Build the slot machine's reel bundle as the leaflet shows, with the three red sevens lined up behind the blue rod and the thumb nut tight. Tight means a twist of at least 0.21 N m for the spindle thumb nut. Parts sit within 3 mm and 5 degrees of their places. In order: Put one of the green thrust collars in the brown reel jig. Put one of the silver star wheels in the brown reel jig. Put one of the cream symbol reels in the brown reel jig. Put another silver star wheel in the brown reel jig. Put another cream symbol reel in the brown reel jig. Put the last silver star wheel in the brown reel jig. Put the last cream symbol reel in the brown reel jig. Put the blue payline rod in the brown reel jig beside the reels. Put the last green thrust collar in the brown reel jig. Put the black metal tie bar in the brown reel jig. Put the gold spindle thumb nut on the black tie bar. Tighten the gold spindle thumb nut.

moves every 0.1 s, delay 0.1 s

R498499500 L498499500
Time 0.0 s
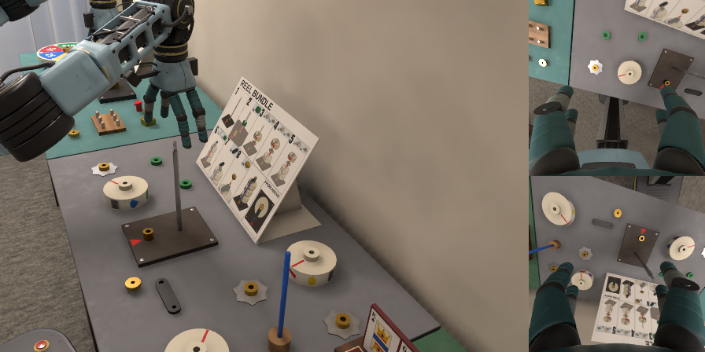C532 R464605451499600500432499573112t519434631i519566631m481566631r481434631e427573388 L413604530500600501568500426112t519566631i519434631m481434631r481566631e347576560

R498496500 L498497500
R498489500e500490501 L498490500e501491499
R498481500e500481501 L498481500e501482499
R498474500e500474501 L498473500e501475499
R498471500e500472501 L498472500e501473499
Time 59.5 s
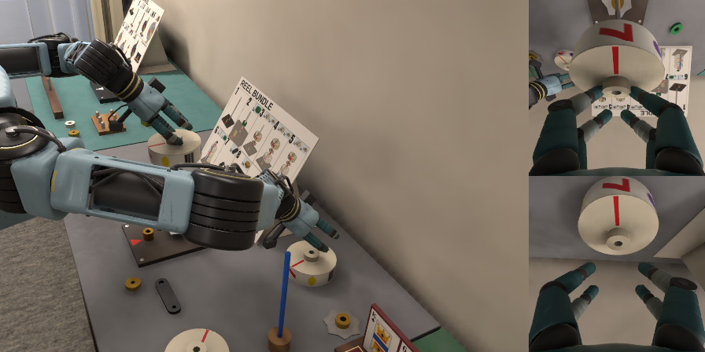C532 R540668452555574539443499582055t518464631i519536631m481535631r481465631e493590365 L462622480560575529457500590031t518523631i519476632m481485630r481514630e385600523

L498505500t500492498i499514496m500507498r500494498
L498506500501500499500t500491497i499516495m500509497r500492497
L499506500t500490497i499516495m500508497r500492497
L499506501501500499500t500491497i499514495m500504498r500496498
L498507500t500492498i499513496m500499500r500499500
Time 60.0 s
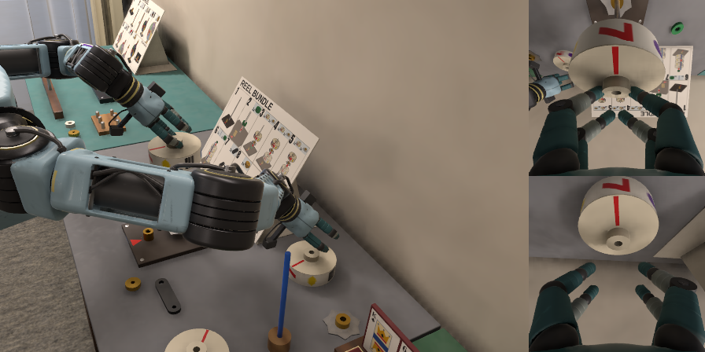C532 R540668452555574539443499582055t518464631i519536631m481535631r481465631e493590365 L462625480561573530457500590029t518522631i519477631m481493627r481507627e384601523

L498510500t500493498i499511497m500497501r500502501
L498512500i499511497r500503501
L498514501t500494498i499510497
L498514501t500494499i499510498m500498501
L498514500t500493498i499512497m500500501
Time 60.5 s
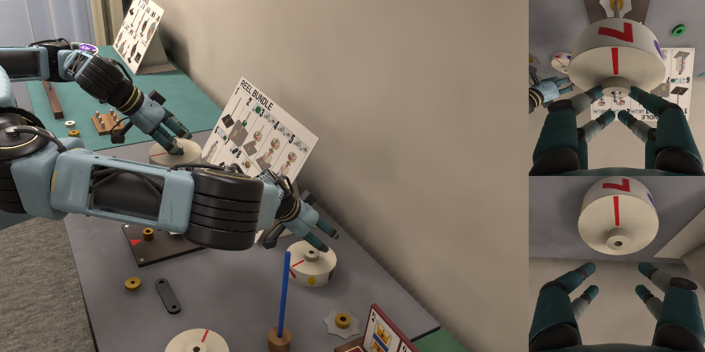C532 R540668452555574539443499582055t518464631i519536631m481535631r481465631e493590365 L462630480561573530457499590030t518522631i519476631m481490628r481510628e383604523

L498514500t500492498i499514496m500502499r500498499
L498515500i499513496m500502499
L498514500i499512497m500501500r500499500
L499511500t500493498i499511497m500499500r500501500
L499508500t500494498i499511497m500498501r500502501
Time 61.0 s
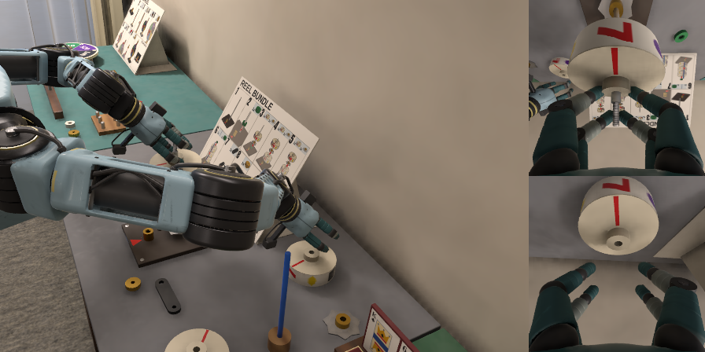C532 R540668452555574539443499582055t518464631i519536631m481535631r481465631e493590365 L462636480561573530457499590029t518522631i519476631m481491628r481509628e382607523

L499505500i499510498
Lt500494499i499510498
Lt500493499i499512497m500501500r500499500
L498499500t500493498i499513496
Li499512497m500501500r500499500
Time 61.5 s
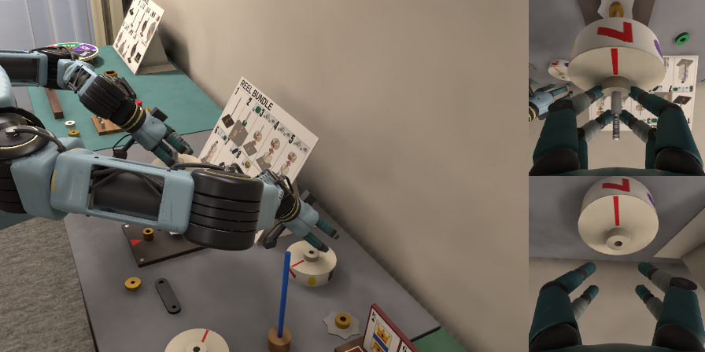C532 R540668452555574539443499582055t518464631i519536631m481535631r481465631e493590365 L462638480561573530457499590030t518522631i519476631m481490628r481510628e382607523

Lt500494498i499510497m500498500r500502500
L498501500t500496499i499508498m500496501r500504501
L498504499i499508498
L498510500t500495499i499509498m500499501r500501501
L499517500t500492498i499513496m500503499r500497499
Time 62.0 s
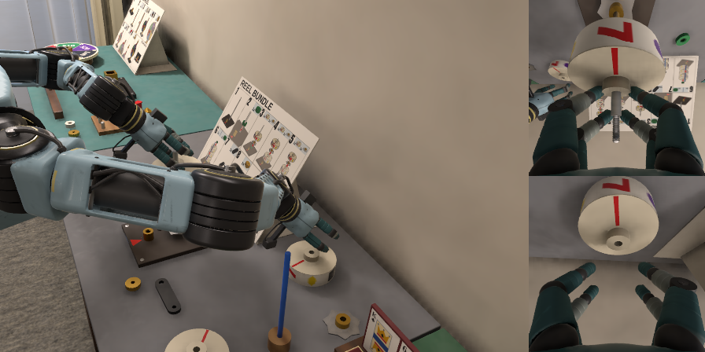C532 R540668452555574539443499582055t518464631i519536631m481535631r481465631e493590365 L462639480561573530457499590030t518522631i519476631m481487629r481512629e382608523

L499522500i499515495m500505498r500495498
L499525500i499514496
L498526500i499512497m500501500r500498500
L498526500t500493498i499511497r500501500
L498526500500501500500i499510497m500498501r500502501
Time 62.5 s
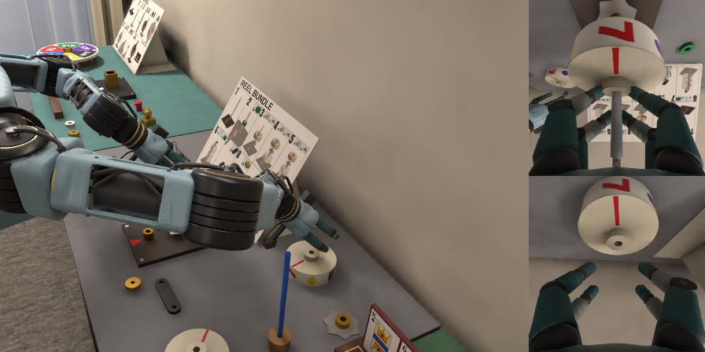C532 R540668452555574539443499582055t518464631i519536631m481535631r481465631e493590365 L462650480561573530457499590029t519522631i519477631m481491628r481508628e380613522

L498526499t500494499i499509498m500497501r500503501e496508499
L497526499t500495499i499509498r500503501
L497525499i499508498
L497523500i499508498
L497520500i499508498m500499500
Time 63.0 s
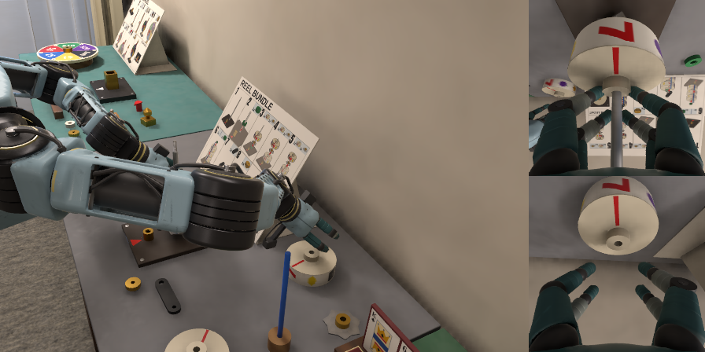C532 R540668452555574539443499582055t518464631i519536631m481535631r481465631e493590365 L462663480561573530457499590030t519522631i519476631m481488629r481512629e378617521

L498516500i499509498
L499513500t500494498i499509498
L499510500i499510497m500501500r500499500
L498507499i499511497
L498505499t500493498i499512496m500502499r500498499
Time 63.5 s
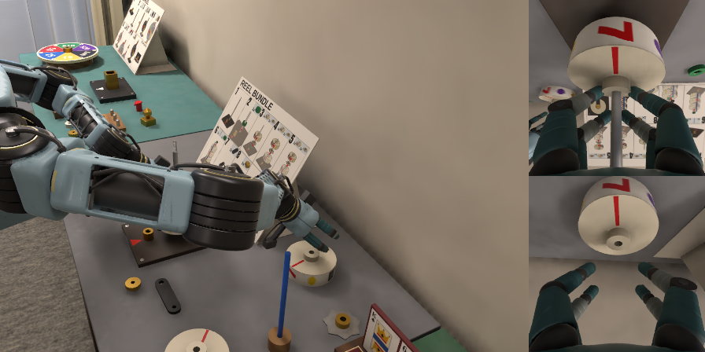C532 R540668452555574539443499582055t518464631i519536631m481535631r481465631e493590365 L462668480561573530457499590029t519522631i519476631m481488629r481511629e378619520

L498504499i499512497m500502499r500498499
Li499512497
Lt500492498i499512497
Li499512497m500502500r500499500
R499499500 Li499512497
Li498512497m500501500
Li498511497
L498501500t500493498i498510497m500498500r500501500
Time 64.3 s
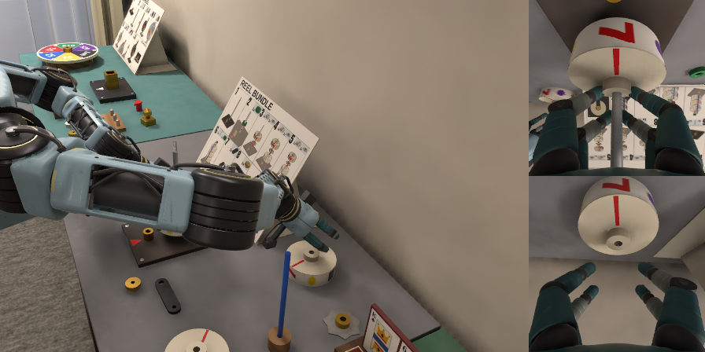C532 R540668452555574539443499582055t518464631i519536631m481535631r481465631e493590365 L462668480561573529457499590029t518522631i519477631m481491628r481509628e378620520

L498501500500499500500i498509498r500502501
Li498509498m500498501
L498500500500499500500i498509498
Li498511497m500501500r500499499
Li498511497r500499499
Li498511497m500501499
Li498510497
Li498510497
L498501500t500497499i499505499
Lt500501500i500500501
Lt500502500i500498500m500498500r500502500
Lt500504500i500496500m500495501r500505501
Lt500510500i500489500m500483502r500516502
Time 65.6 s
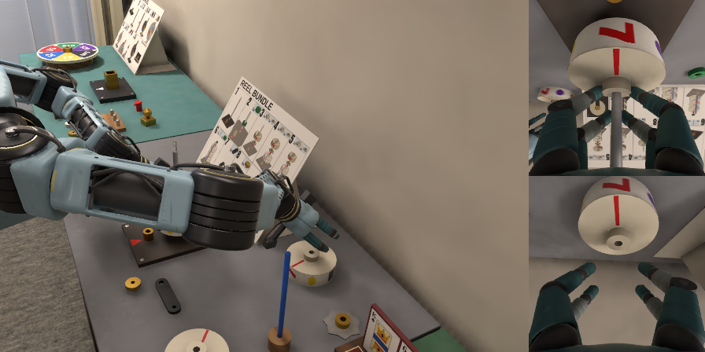C532 R540668452555574539443499582055t518464631i519536631m481535631r481465631e493590365 L462668480561573530456500590033t518524631i519475631m481489628r481511628e378620520

Lt500513500i500485500m500480503r500520503
Lt500509500i500484499m500482502r500519502
Lt501505500i500486499m500488501
Lt501502500i500490499r500507501
hold
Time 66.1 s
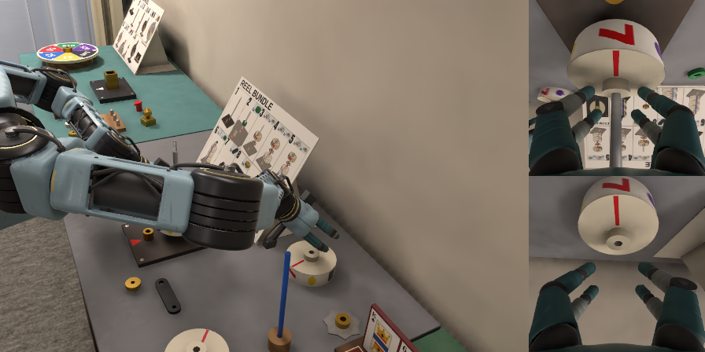C532 R540668452555574539443499582055t518464631i519536631m481535631r481465631e493590365 L462669480561573530456500590059t518535631i519460630m481468631r481531630e378620520

Li500497500
Lt500499500i500504501
Li500506501
Lt500498500
Li500506500
Li500505500
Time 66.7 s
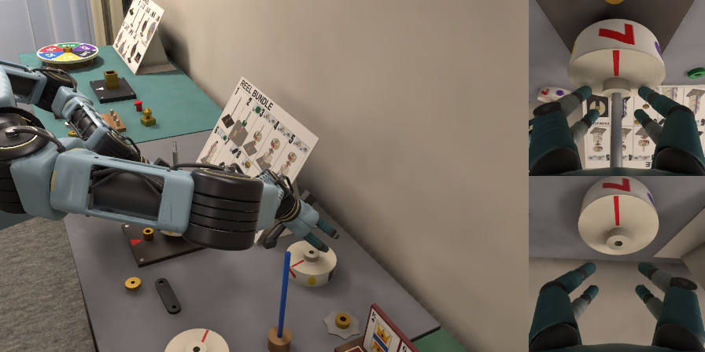C532 R540668452555574539443499582055t518464631i519536631m481535631r481465631e493590365 L462669480561573530456500590058t519535631i519461631m481467631r481534631e378620520

Li500505500
Lt500497500m500503500r500496499
Lt500494499i500509499m500509499r500491498
Lt500492499i500511499m500511499r500489498
Lt500497500i500507500m500505500r500496500
L497497499t500501500m500499500r500501500
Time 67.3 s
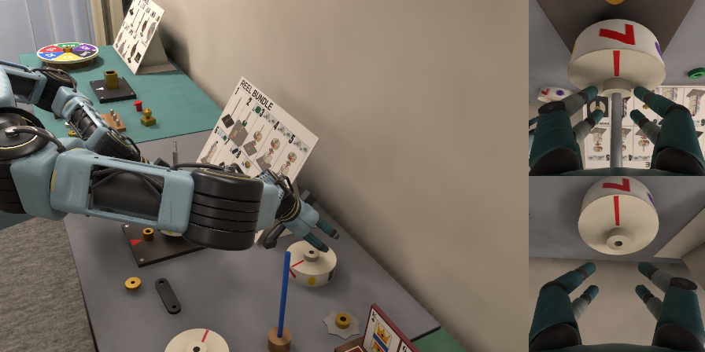C532 R540668452555574539443499582055t518464631i519536631m481535631r481465631e493590365 L462669480561573530456500590043t519528630i519470630m481475630r481525630e378620520

L494494498m500495501r500505501
L489489495t500505501i500496501m500492501r500508501
L485483493m500493501
L479476490
L474470488e498491507
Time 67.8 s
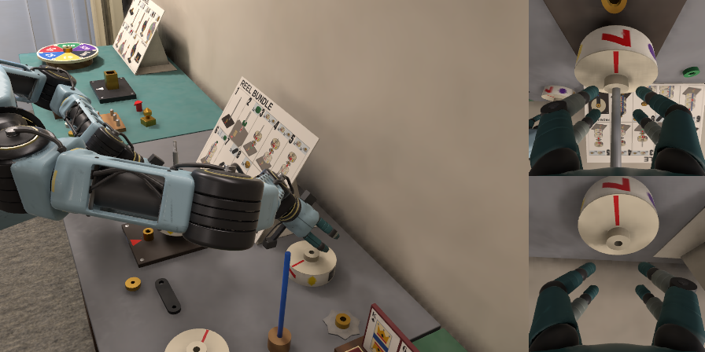C532 R540668452555574539443499582055t518464631i519536631m481535631r481465631e493590365 L457663478561573530457500590050t518533631i519467631m481467631r481533631e377619521

L467466490
L462467497500502500500
L461479516500507500500
L463492536500512500500
L467503551500515501500
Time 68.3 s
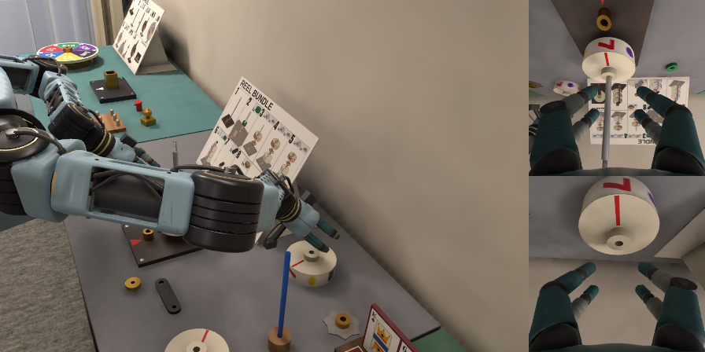C532 R540668452555574539443499582055t518464631i519536631m481535631r481465631e493591365 L442653483564573524465500594051t518534631i519466631m481466631r481534631e364613530

L470508556500514501500
L473511557500509500500
L475514556500503500500
L478515555500498500500
L479516554500494500500
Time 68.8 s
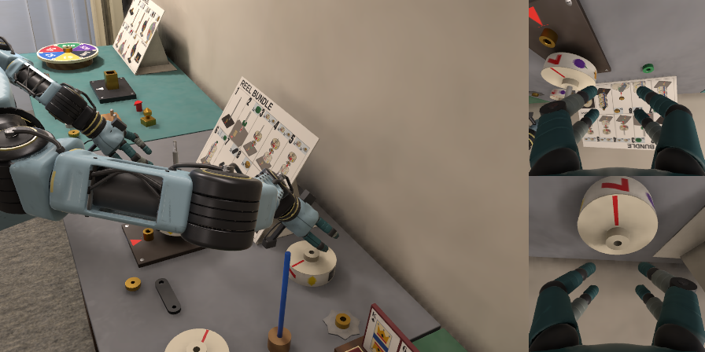C532 R540667452555574539443499582055t518464631i519536631m481535631r481465631e493591365 L432658508565574518474500596052t518534631i519466631m481466631r481534631e331603533

L479517555500492500500
L477517554500492500500
L473517552500492500500
L468516549500491500500
L462518543500490500500
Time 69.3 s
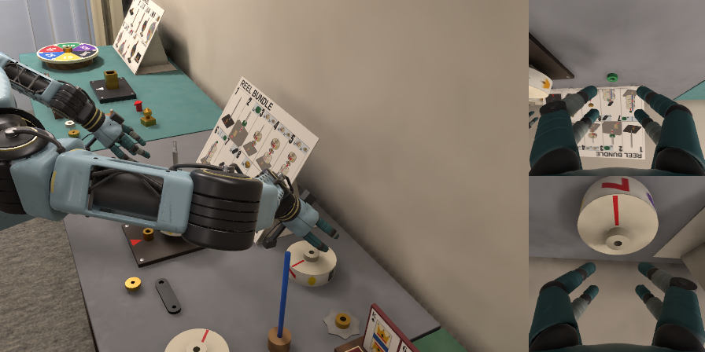C532 R540668452555574539443500582055t518464631i519536631m481535631r481465631e493591365 L422666531563574525462500592052t518534631i519466631m481466631r481534631e317599529

L457519538501489500500
L452520533501489500500
L450520530500489500500
L451518527500490500500
L455516524500491501500
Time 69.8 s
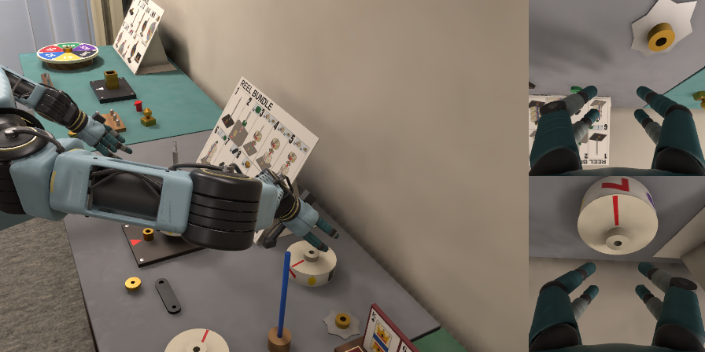C532 R539667452555574539443500582055t518464631i519536631m481535631r481465631e493591365 L402675546558573535448501585052t518534631i519466631m481466631r481534631e305595523

L466512517500493501500
L477508511
L487503505
L494501502501499500500
hold
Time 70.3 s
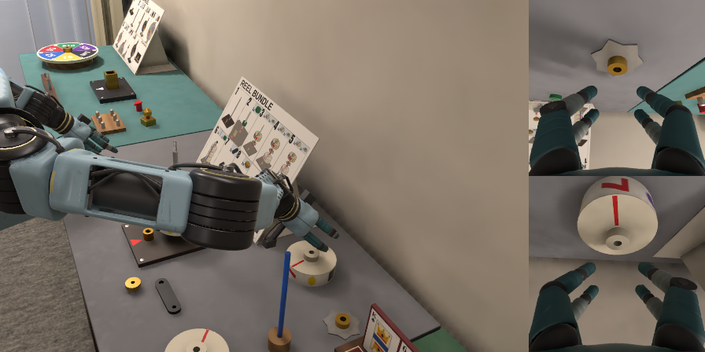C532 R539667452555574539443500582055t518464631i519536631m481535631r481465631e493591365 L394677551556574538444500583052t518534631i519466631m481466631r481534631e301592520

hold
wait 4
L501499499
hold
hold
hold
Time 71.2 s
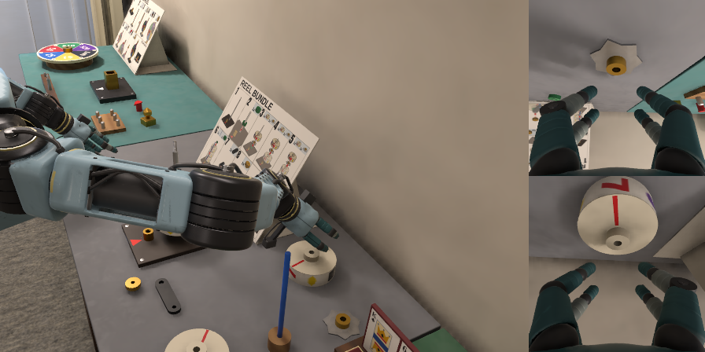C532 R539667452555574539443500582055t518464631i519536631m481535631r481465631e493591365 L394677551556574538444500583052t518534631i519466631m481466631r481534631e302592520

hold
L499503498
L499507498
L499512499
L499515499
L499516499
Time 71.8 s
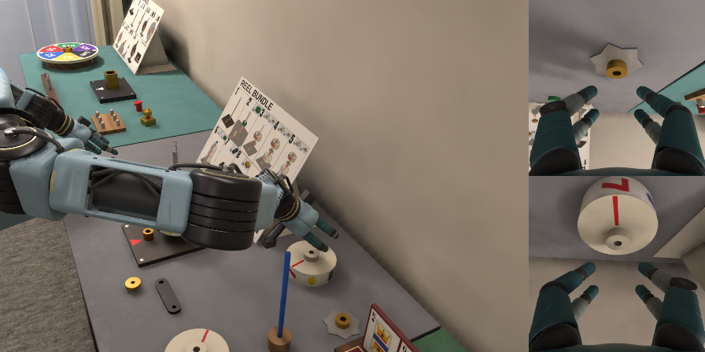C532 R539667452555574539443500582055t518464631i519536631m481535631r481465631e493591365 L394680551556573538444500583052t518534631i519466631m481466631r481534631e303594521

L499515499
L500513498
L500510498
L500507498
L500505499
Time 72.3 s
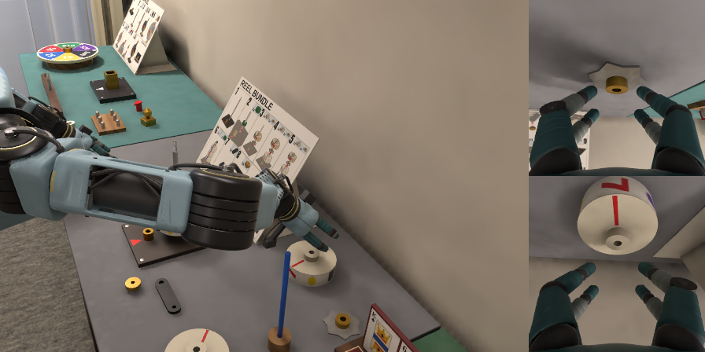C532 R539667452555574539443500582055t518464631i519536631m481535631r481465631e493591365 L394686550556574538444500583052t518534631i519466631m481466631r481534631e305596522

hold
hold
hold
hold
Lt500488500i500512500m500512500r500488500
hold
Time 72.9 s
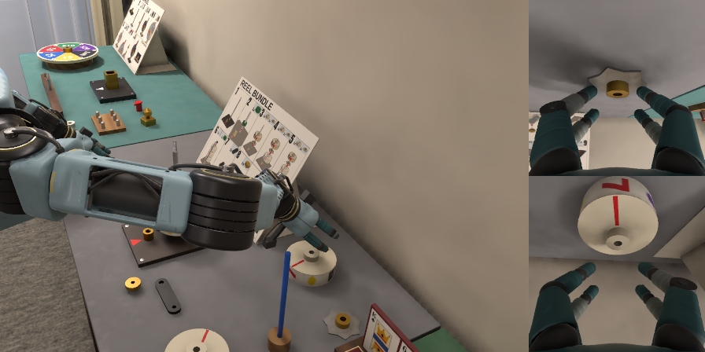C532 R539667452555574539443500582055t518464631i519536631m481535631r481465631e493591365 L394687550556573539444499583049t518533631i519468632m481468631r481532631e306597523

Lt500488500i500513500m500512500r500488500
Lt501496499i500503499m500502499r500498499
Lt501495498i500512496m500508497r500492497
Lt501489495i500522492m500517493r500484493
L499501500t500485494i500528489m500523491r500478491
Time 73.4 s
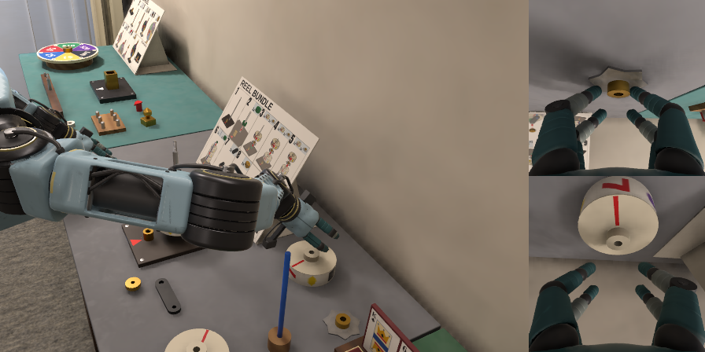C532 R540668452555574539443500582055t518464631i519536631m481535631r481465631e493591365 L395687550556574538444499583035t518523630i519472631m481482629r481518629e306597523

Lm500517493r500483493
Lt500488496i500525491m500506497r500494498
Lt500486496i500528490m500504499r500496499
hold
hold
Lm500504498
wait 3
Lt500493498i500514496m500502499r500498499
Lt501500500i500500499m500500501r500501500
Lt500502500i500498500m500498500r500502500
Lt500504500i500496500m500496500r500504500
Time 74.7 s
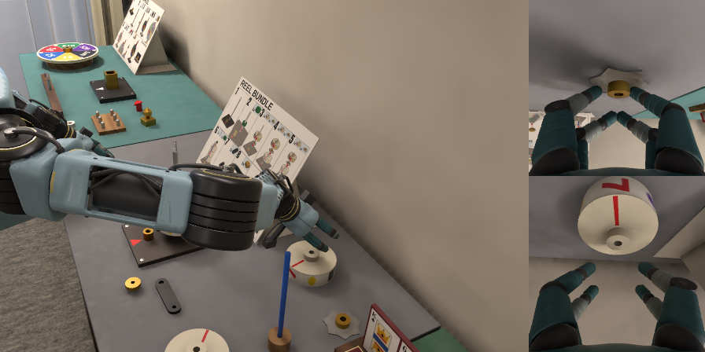C532 R540667452555574539443500582055t518464631i519536631m481535631r481465631e493591365 L394687550556573538444500583035t518523630i519472631m481493626r481507625e306597523

Lt500508500i500494500m500486502r500513502
Lt500510501i500496500m500482504r500517504
Lt500510501i500501500m500483504r500516504
Lt501508502i500502500m500488503r500512504
L499500501t501506501m500493502r500507502
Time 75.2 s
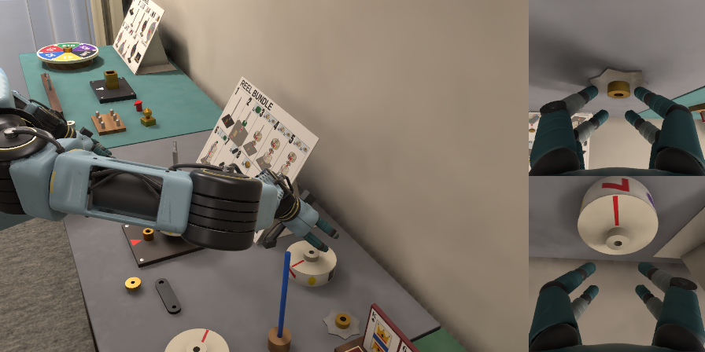C532 R540667452555574539443500582055t518464631i519536631m481535631r481465631e493591365 L394687550556574539444499583048t518533630i519468631m481476629r481524629e306597523

L497500502t501504501m500495501r500505501
L497500502
L498499501t500497501
Lt500498500i500504500m500503500r500497500
Lt500488498i500519496m500519496r500482496
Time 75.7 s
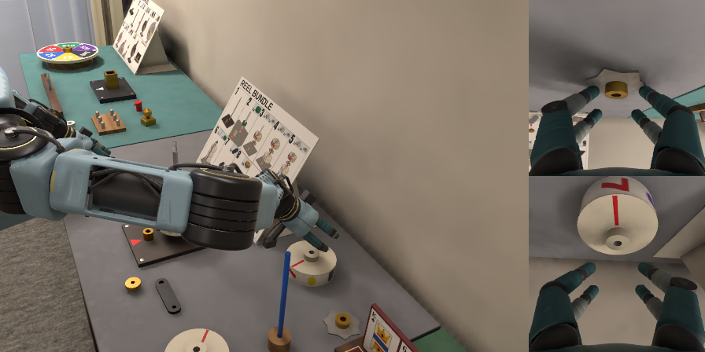C532 R539667452555574539443500582055t518464631i519536631m481535631r481465631e493591365 L394687551556574538444500583050t519535632i519469631m481471631r481529631e305596522

Lt500480494i500532489m500532489r500469489
Li500530488r500472489
Lt500487497i500521493m500511496r500489496
Lt500491498i500515495m500494502r500506503
Lt500496500i500508498m500488505r500512505
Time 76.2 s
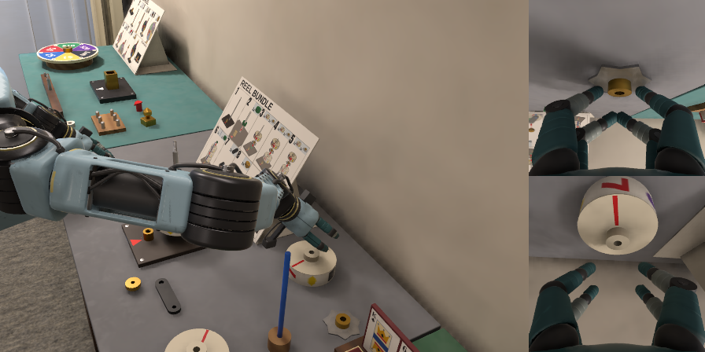C532 R539667452555574539443500582055t518464631i519536631m481535631r481465631e493591365 L394687551556574538444500583042t519532630i519474631m481494625r481507624e305596522

hold
hold
Lm500497501r500503501
hold
hold
hold
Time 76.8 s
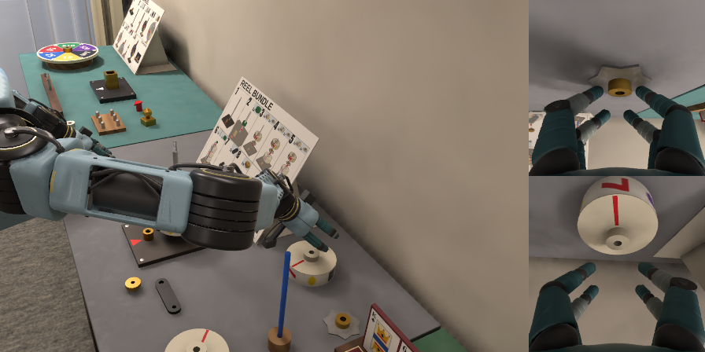C532 R539667452555574539443500582055t518464631i519536631m481535631r481465631e493591365 L394687551556574538444500583042t519532631i519474631m481483629r481518629e305596522

hold
L499497500i500507498m500499500r500501500
L498495500t500497500i500502499m500494501r500506501
L496495500t500498500i500497500m500488502r500511502
L494497500i500495500m500487502r500512502
L494500500
hold
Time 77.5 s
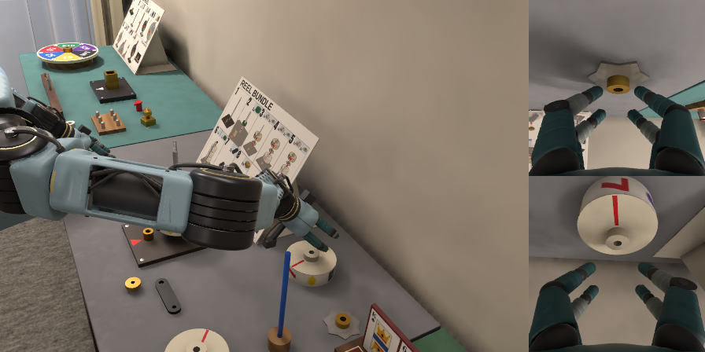C532 R539667452555574539443500582055t518464631i519536631m481535631r481465631e493591365 L393686551556573538444500583042t519530631i519472631m481473631r481527631e304595522

Lm500498500
L499501499
hold
hold
hold
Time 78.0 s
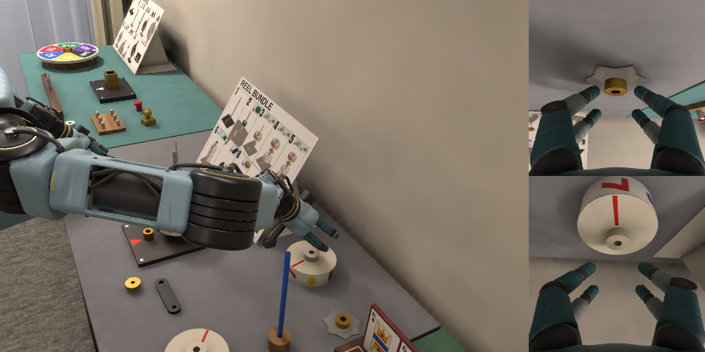C532 R539667452555574539443500582055t518464631i519536631m481535631r481465631e493591365 L392686551556574538444500583045t519530631i519470631m481469631r481530631e304595522

L500500498t500494500i500505500m500506500r500494500
Lt500488500i500511500m500512500r500488500
L500501498t500488500i500511500m500512500
Lt500496500i500505500m500505500r500496500
Lt500496499i500507499m500507498r500493498
Lt500490496i500516494m500515494r500485494
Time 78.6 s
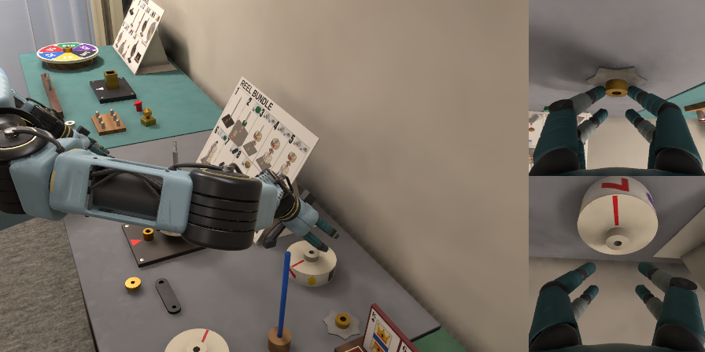C532 R539667452555574539443500582055t518464631i519536631m481535631r481465631e493591365 L392687551556574538444500583027t519521631i519478631m481480631r481520631e304595522

Lt500484494i500524490m500523490r500477490
L500499499t500484494
Lt500483494i500525490m500514494r500486494
Lt500483494m500510496r500490496
hold
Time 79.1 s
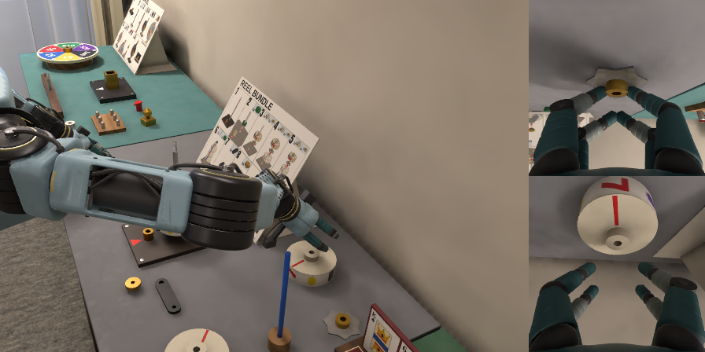C532 R539667452555574539443500582055t518464631i519536631m481535631r481465631e493591365 L392687551556574538444500583023t519519630i519480630m481494626r481506626e304595522

Li500526489m500510495
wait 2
L500497499
L500495499
L500492499
L500489500
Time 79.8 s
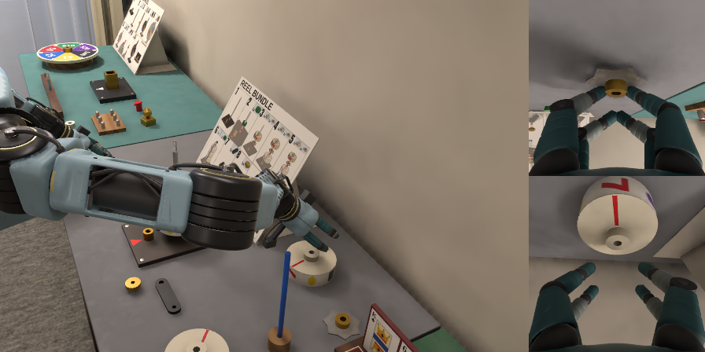C532 R539667452555574539443500582055t518464631i519536631m481535631r481465631e493591365 L392685551556574538444500583023t519519630i519479631m481494626r481506626e304595522

L500485500
L502481500
L508477498
L517473495500501500500
L529469491500506500500
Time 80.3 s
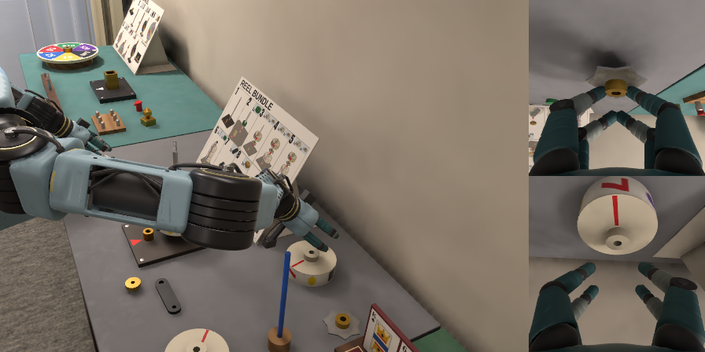C532 R539667452555574539443500582055t518464631i519536631m481535631r481465631e493591365 L394678551556574539444500583023t519519630i519479631m481494626r481506626e302593520

L539465489500510500500
L545463487500512500500
L548462485500513500500
L549462483500513499500e524505517
L549461481500512499500
